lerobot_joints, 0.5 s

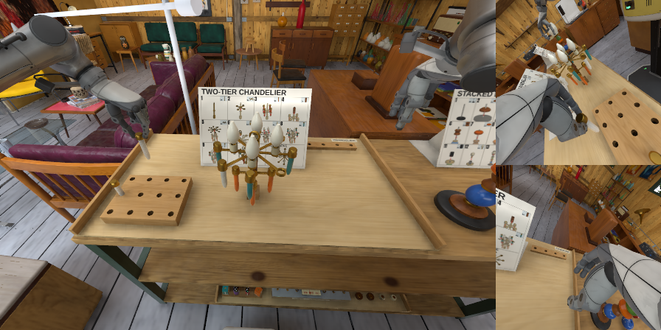R joints 120 91 -102 132 79 -80 90, 562 -339 1113, 0 0 -100, 91 -42 0, 46, tips 13 19 134, 25 82 135, 7 82 135, -11 44 71. L joints 66 78 -42 97 126 -85 -52, 590 342 1029, 0 0 -100, 0 100 0, 7, tips 16 -34 134, 17 -68 135, 7 -48 70, -11 -45 62. Torso joints 627. Base. Camera 138 4 1332, 74 3 -67, 4 -100 0
{"right_j1.pos": 119.7, "right_j2.pos": 90.8, "right_j3.pos": -101.8, "right_j4.pos": 132.4, "right_j5.pos": 78.8, "right_j6.pos": -79.8, "right_j7.pos": 90.2, "right_grip.pos": 45, "right_thumb_x.pos": 13.4, "right_thumb_y.pos": 19.4, "right_thumb_z.pos": 134.3, "right_index_x.pos": 25.4, "right_index_y.pos": 82.1, "right_index_z.pos": 135.2, "right_middle_x.pos": 6.9, "right_middle_y.pos": 81.8, "right_middle_z.pos": 135.0, "right_ring_x.pos": -10.9, "right_ring_y.pos": 43.7, "right_ring_z.pos": 71.0, "left_j1.pos": 65.6, "left_j2.pos": 77.7, "left_j3.pos": -42.2, "left_j4.pos": 96.9, "left_j5.pos": 125.5, "left_j6.pos": -85.2, "left_j7.pos": -51.6, "left_grip.pos": 7, "left_thumb_x.pos": 15.8, "left_thumb_y.pos": -33.9, "left_thumb_z.pos": 134.1, "left_index_x.pos": 16.7, "left_index_y.pos": -67.7, "left_index_z.pos": 135.2, "left_middle_x.pos": 7.4, "left_middle_y.pos": -47.5, "left_middle_z.pos": 69.8, "left_ring_x.pos": -10.6, "left_ring_y.pos": -44.6, "left_ring_z.pos": 61.8, "t1.pos": 627.1, "forward.pos": 0.0, "left.pos": 0.0, "turn_left.pos": 0.0}

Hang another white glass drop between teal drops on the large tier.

{"right_j1.pos": 119.7, "right_j2.pos": 90.9, "right_j3.pos": -101.9, "right_j4.pos": 132.5, "right_j5.pos": 78.8, "right_j6.pos": -79.8, "right_j7.pos": 90.2, "right_grip.pos": 45, "right_thumb_x.pos": 13.9, "right_thumb_y.pos": 18.9, "right_thumb_z.pos": 134.6, "right_index_x.pos": 25.4, "right_index_y.pos": 82.2, "right_index_z.pos": 135.2, "right_middle_x.pos": 6.9, "right_middle_y.pos": 81.8, "right_middle_z.pos": 135.1, "right_ring_x.pos": -10.9, "right_ring_y.pos": 43.3, "right_ring_z.pos": 70.4, "left_j1.pos": 76.9, "left_j2.pos": 66.2, "left_j3.pos": -45.4, "left_j4.pos": 94.3, "left_j5.pos": 121.4, "left_j6.pos": -85.0, "left_j7.pos": -39.6, "left_grip.pos": 0, "left_thumb_x.pos": 16.7, "left_thumb_y.pos": -48.3, "left_thumb_z.pos": 130.1, "left_index_x.pos": 18.3, "left_index_y.pos": -54.6, "left_index_z.pos": 131.1, "left_middle_x.pos": 7.4, "left_middle_y.pos": -48.5, "left_middle_z.pos": 67.8, "left_ring_x.pos": -10.6, "left_ring_y.pos": -46.1, "left_ring_z.pos": 60.2, "t1.pos": 627.4, "forward.pos": 0.0, "left.pos": 0.1, "turn_left.pos": 0.0}
